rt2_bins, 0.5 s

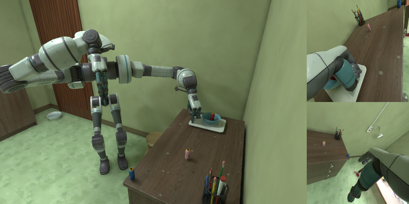R 643 16 327, 0 0 -100, 100 0 0, 119, tips 21 -14 152, 30 130 154, 6 130 155. L 637 556 43, 0 0 -100, -100 0 0, 0, tips 30 -54 100, 26 -60 154, 8 -54 93. Camera 1491 25 610, -87 26 -41, 29 96 -1

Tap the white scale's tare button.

0 128 128 128 128 128 128 0 128 128 128 128 128 128 128 128 128 128 129 125 128 128 128 255 128 128 128 128 127 128 128 128 128
